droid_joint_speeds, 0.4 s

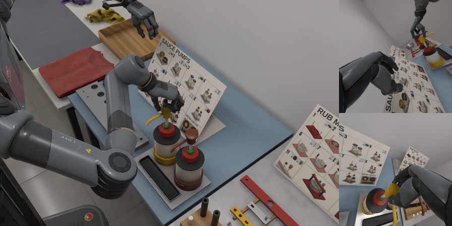R joints 52 43 -69 116 27 -92 95, 549 -52 1151, 0 0 -100, 96 -27 0, 35, tips 16 21 123, 26 72 124, 6 72 125, -14 42 56. L joints 48 84 -56 88 148 -47 -73, 599 313 1201, 18 -33 -93, -46 80 -37, 40, tips 16 -18 124, 26 -75 125, 6 -75 125, -13 -40 67. Torso joints 898. Base. Camera 293 -784 1967, 23 63 -74, 94 -35 0

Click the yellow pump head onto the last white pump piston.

[0.02, 0.00, 0.03, 0.02, 0.03, -0.03, -0.01, 0.80, 0.000, 0.000, 0.000, 0.000, 0.000, 0.000, 0.000, 0.000, 0.000, 0.000, 0.000, 0.000, 0.00, 0.00, 0.00, 0.00, 0.00, 0.00, 0.00, 0.58, 0.000, 0.000, 0.000, 0.000, 0.000, 0.000, 0.000, 0.000, 0.000, 0.000, 0.000, 0.000, 0.000, 0.000, 0.000, 0.000]
